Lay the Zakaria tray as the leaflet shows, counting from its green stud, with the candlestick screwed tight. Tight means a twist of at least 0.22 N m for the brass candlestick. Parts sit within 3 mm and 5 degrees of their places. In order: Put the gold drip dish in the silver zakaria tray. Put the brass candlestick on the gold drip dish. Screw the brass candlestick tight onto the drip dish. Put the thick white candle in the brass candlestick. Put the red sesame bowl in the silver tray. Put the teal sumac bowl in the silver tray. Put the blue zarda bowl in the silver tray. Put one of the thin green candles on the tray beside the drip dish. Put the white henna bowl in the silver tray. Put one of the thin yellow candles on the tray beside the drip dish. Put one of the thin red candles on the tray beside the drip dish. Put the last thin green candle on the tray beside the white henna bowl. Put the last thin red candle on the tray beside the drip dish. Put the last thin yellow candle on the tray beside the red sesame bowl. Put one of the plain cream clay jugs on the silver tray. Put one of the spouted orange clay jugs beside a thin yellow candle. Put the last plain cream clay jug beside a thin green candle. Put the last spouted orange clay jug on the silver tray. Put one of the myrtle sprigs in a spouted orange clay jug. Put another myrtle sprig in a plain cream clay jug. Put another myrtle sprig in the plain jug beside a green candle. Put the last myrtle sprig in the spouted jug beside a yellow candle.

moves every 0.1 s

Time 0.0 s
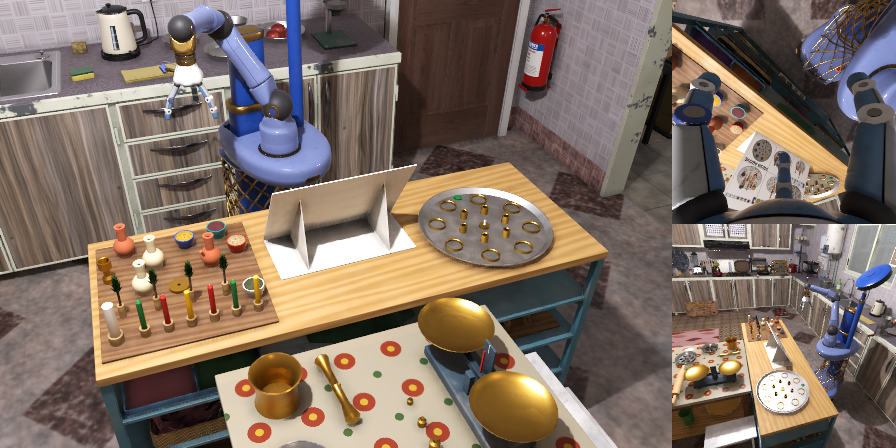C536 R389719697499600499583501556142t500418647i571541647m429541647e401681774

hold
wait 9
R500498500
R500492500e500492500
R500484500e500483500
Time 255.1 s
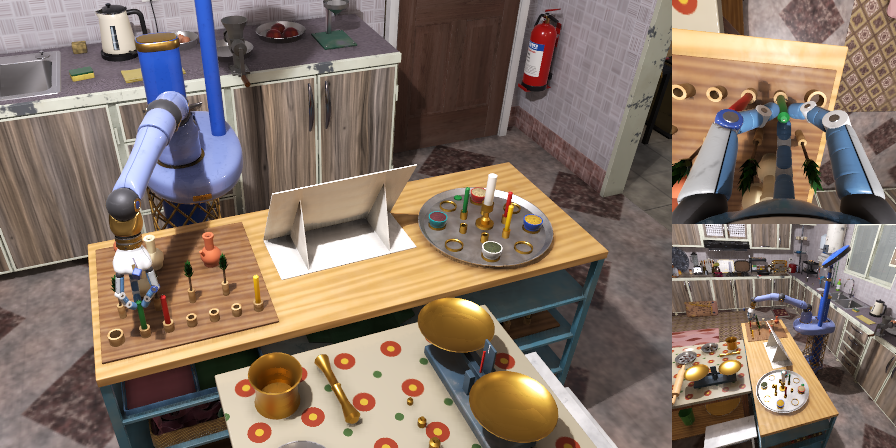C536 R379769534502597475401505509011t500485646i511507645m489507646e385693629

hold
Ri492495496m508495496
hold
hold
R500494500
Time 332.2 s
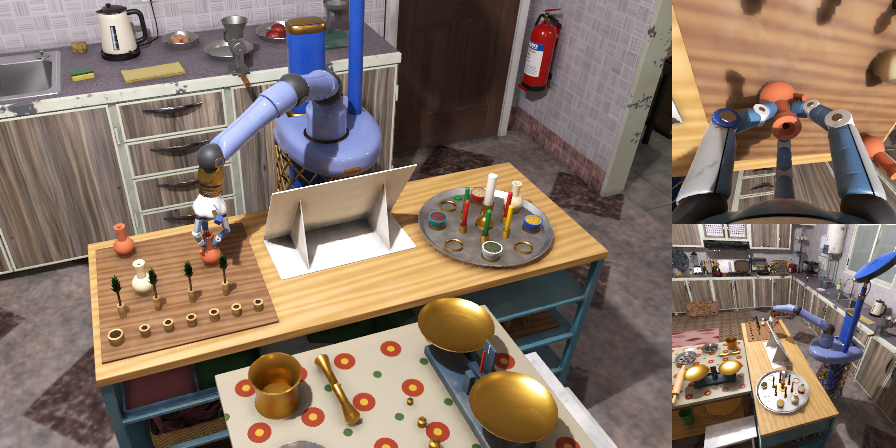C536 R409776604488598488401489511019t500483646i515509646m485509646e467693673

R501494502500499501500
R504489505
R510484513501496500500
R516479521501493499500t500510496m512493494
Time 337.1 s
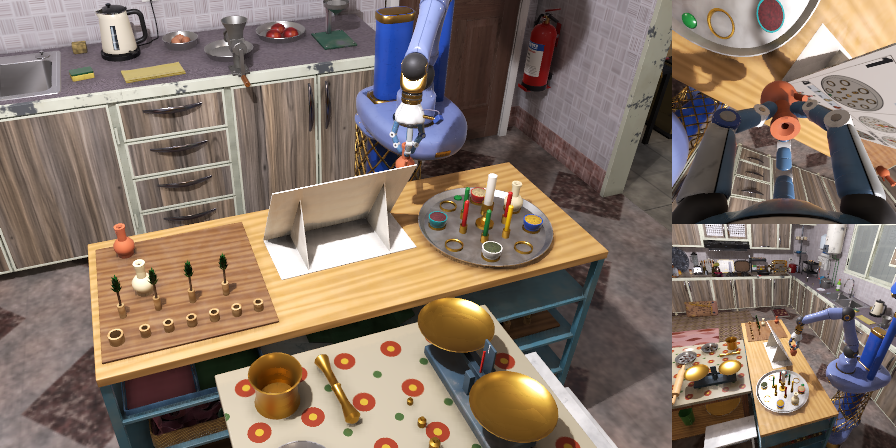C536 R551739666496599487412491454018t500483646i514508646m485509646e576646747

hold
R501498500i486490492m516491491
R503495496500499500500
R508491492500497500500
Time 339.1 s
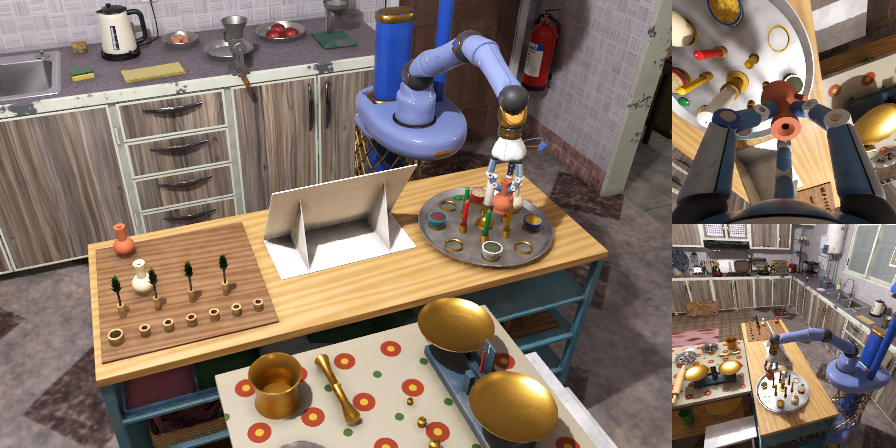C536 R620745624505599488454492412018t500483646i515507646m485509646e599678712

R543528494498489499500
R536535495499490499500
R525540497499492499500
R516542498499495499500t500513494i484493492
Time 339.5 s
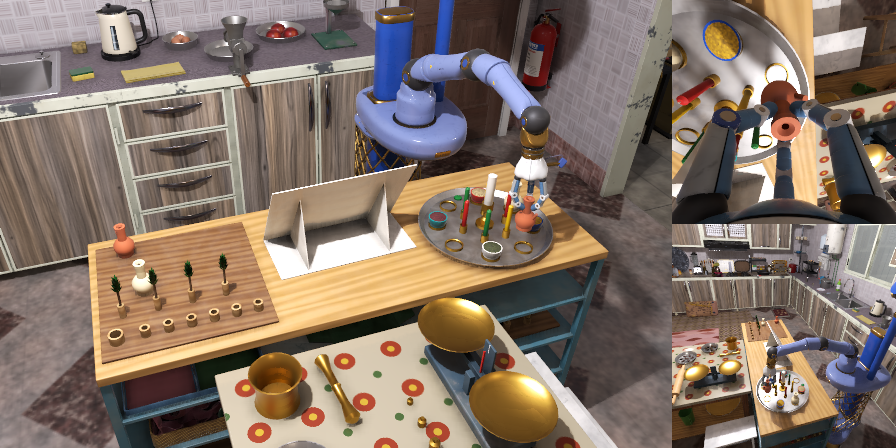C536 R636760622508599488467491406018t500483646i515507646m485509646e605689707

R508536499499497499500
R503528499
R500517500
R499508500
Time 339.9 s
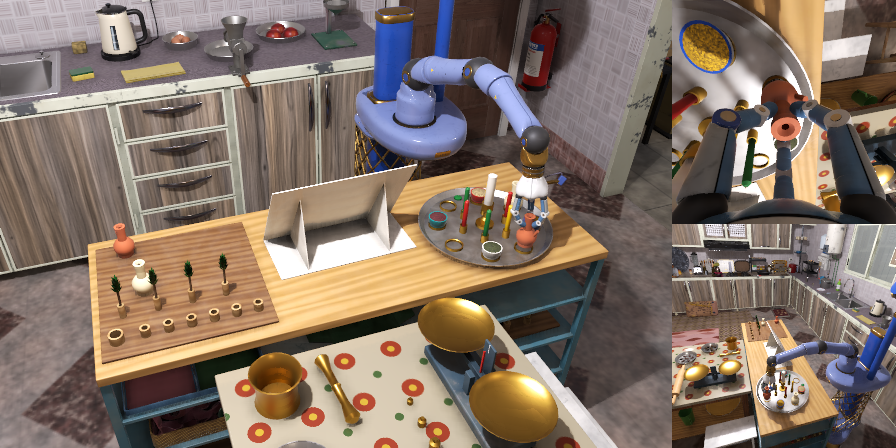C536 R638773622509599487469490405018t500483646i514508646m484509646e606694706

hold
hold
hold
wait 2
R500500500500499501500
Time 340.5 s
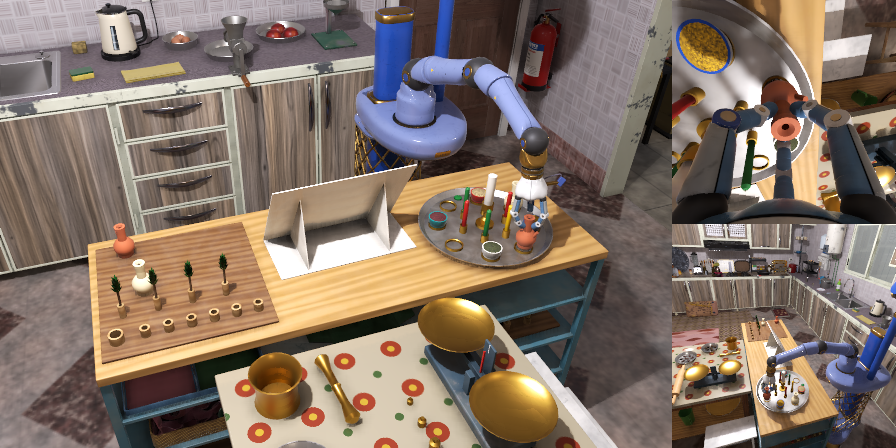C536 R638773622509599487469490405018t500483646i514508646m484509646e606694706

R501501501501496503500
R501501501501495503500
R500502500
R499502500
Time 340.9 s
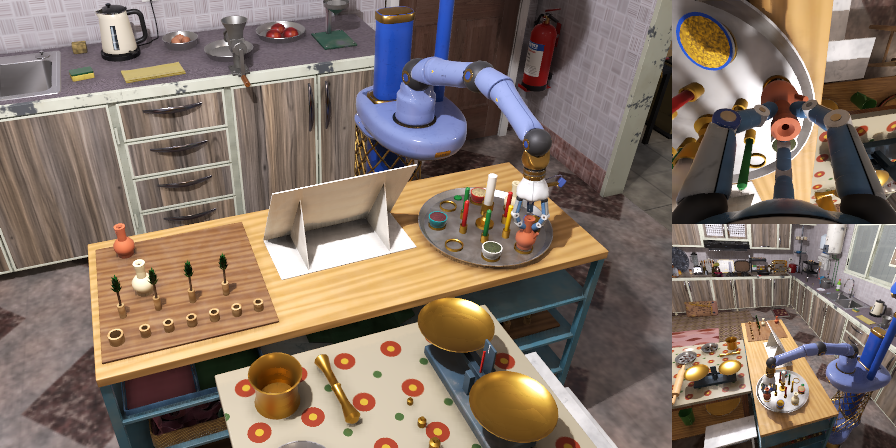C536 R638774622506599488474490404018t500483646i514508646m484509646e607697705

R499503500
R500504500
R501505499t499513494m517491491
R501504498
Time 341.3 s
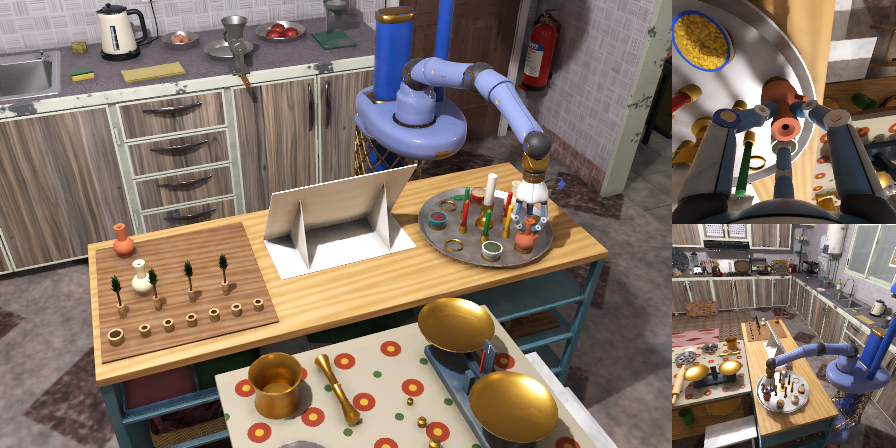C536 R638776622506599488474490404018t500483646i514508646m484509646e607698705

R500505498
R500505499
R500499500
hold
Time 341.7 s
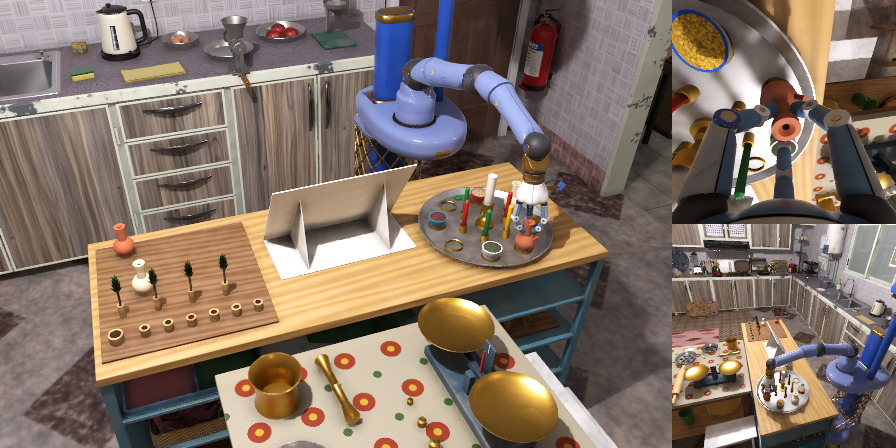C536 R638777621506599488474490404018t500483646i514508647m484509646e607699704

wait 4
R500500500t499510495i488495494m514492492
Rt500504498i495498498m506497497
Rt500499500i501500500m499500500
Rt500499500i501500500m499501500
Rt500498500i502501500m499501500
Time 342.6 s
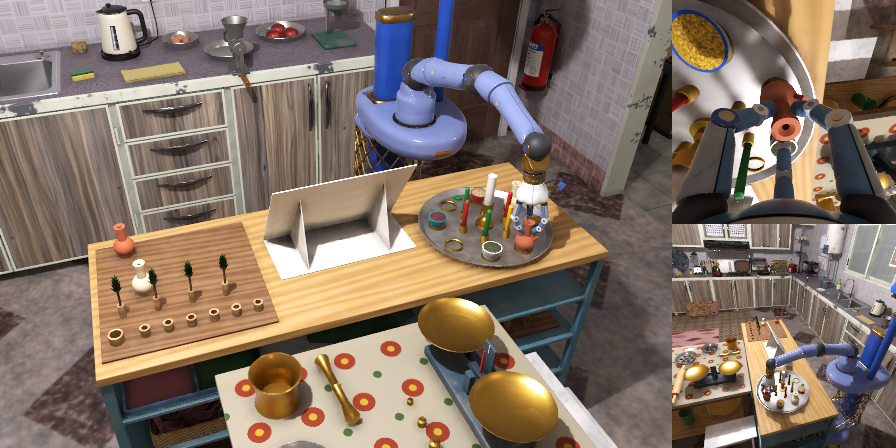C536 R638777621506599488474490404022t500482646i516509647m482510647e607699704

Rt500498500m499501500
Rt500495500i505503500m496502500
Rt500488500i510506500m491505500
Rt500489500
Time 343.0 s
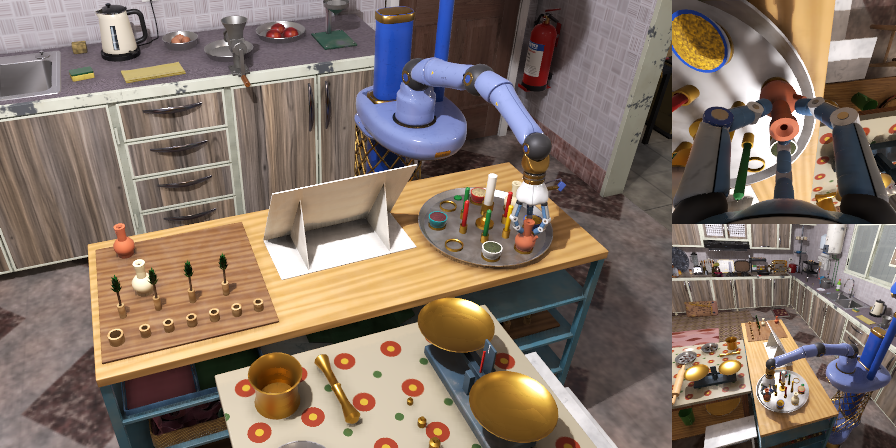C536 R638777621506599488474490404036t500473646i522512647m477513647e607699704

Rt500493500
hold
hold
R500499500
R500494500
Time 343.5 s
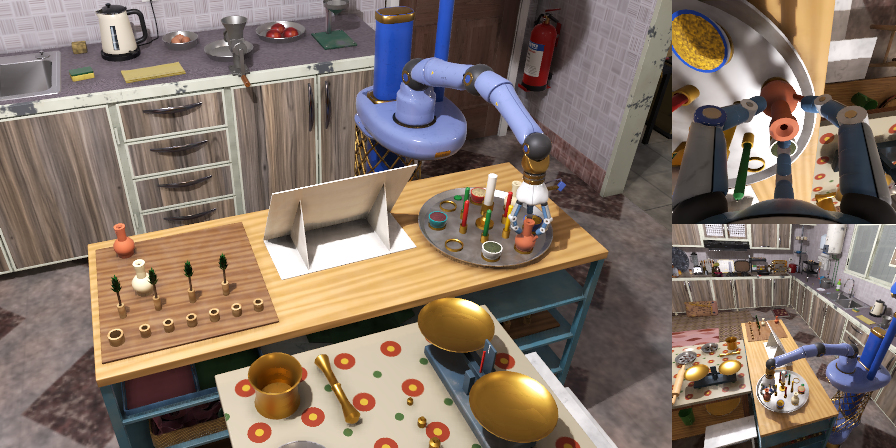C536 R638777621507599488474490404046t500469646i526515647m473515647e607699704

R499487500
R497478501
R494470500
R485463499500499501500
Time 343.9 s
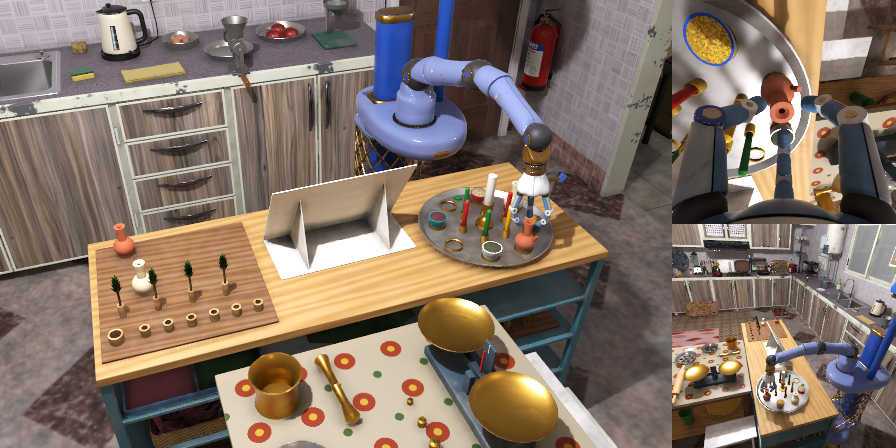C536 R637768621507599488474490404046t500469646i526515647m473515647e606695705

R473461498499497501500
R466463498499496501500
R463466497500497502500
R459474496500497502500
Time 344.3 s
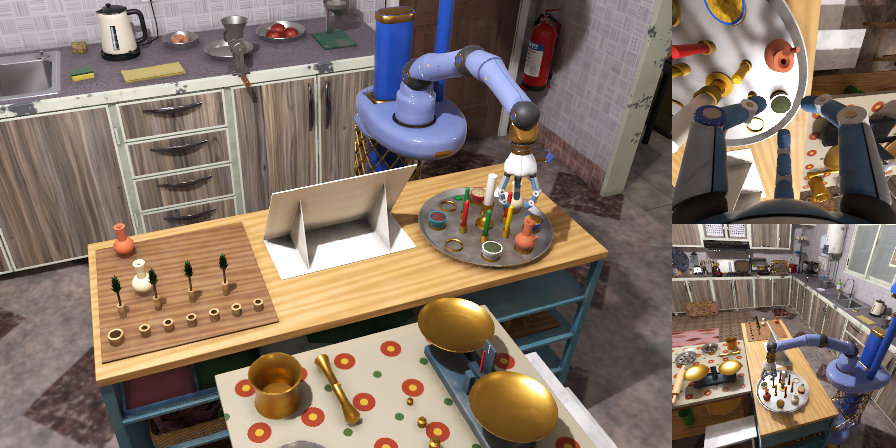C536 R624752620505599487479488403046t500469646i526515647m473515647e599685707

R457483497500497502500
R463488498500498502500
R472491498500498501500
R484495498
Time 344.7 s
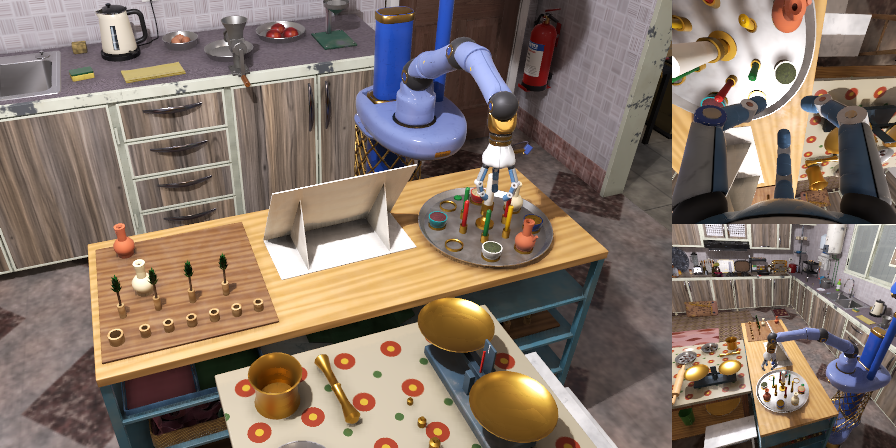C536 R608746619504599487483487402046t500469646i526515647m473515647e592679708

R494499500
R499500500500500501500
hold
hold
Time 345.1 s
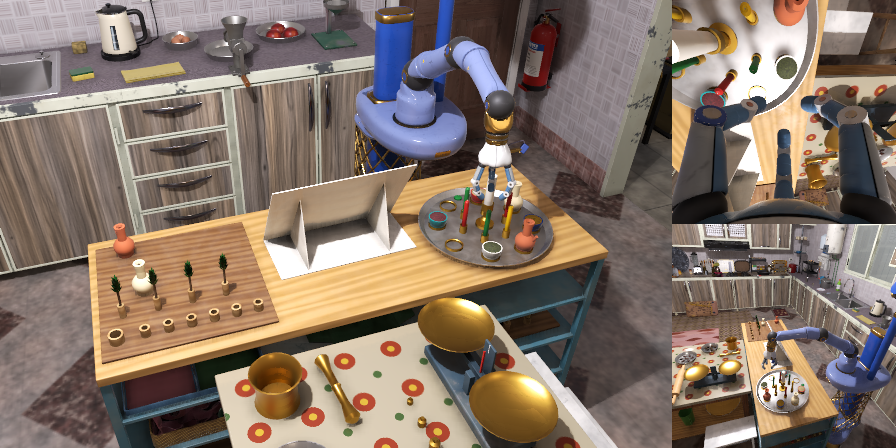C536 R606745619503599487484487402046t500469646i526515647m473515647e592679708

B500497500
B500492500
R499500500 B500487500
B500481500
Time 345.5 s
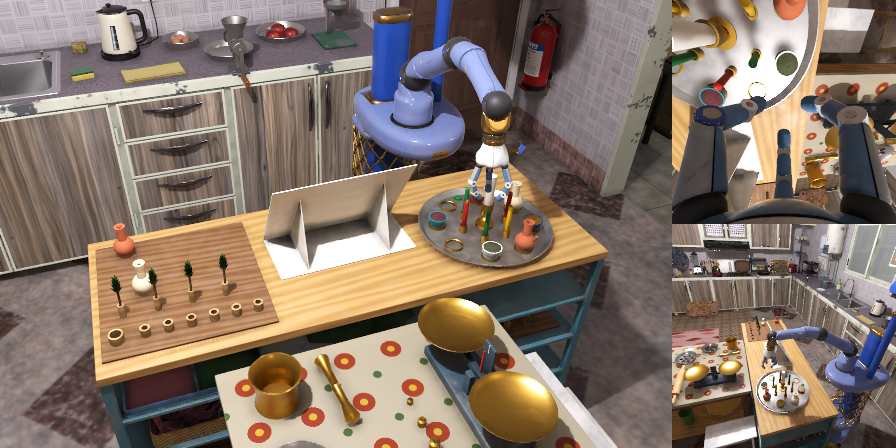C536 R603746618503599487484487402046t500469646i526515647m473515647e589679707

B500475500
R499500500 B500469500
B500465500
B500459500
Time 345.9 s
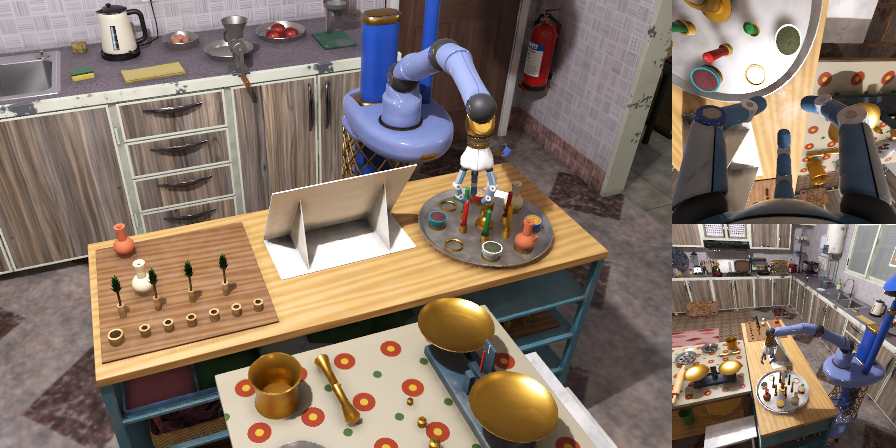C536 R591746614503599487484487402046t500469646i526515647m473515647e577679703

B500455500
B500450500
B500447499
B500444499
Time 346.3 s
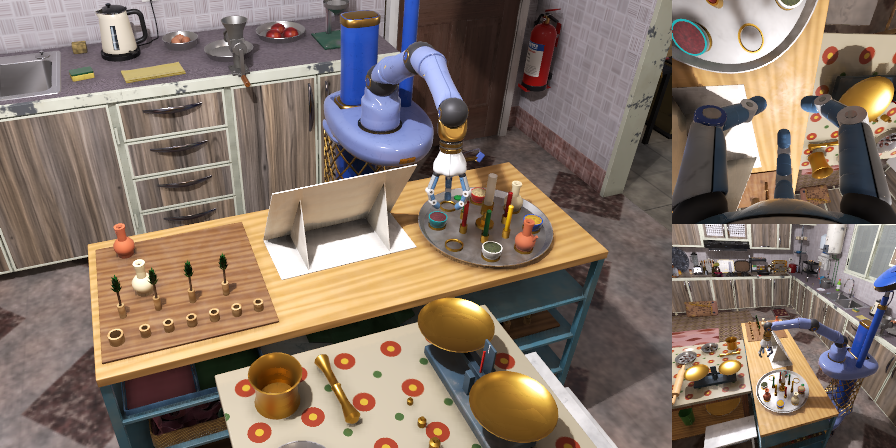C536 R571746607503599487483487402046t500469646i526515647m473515647e557679696

B500441500
B500439500
B500437500
B500436500
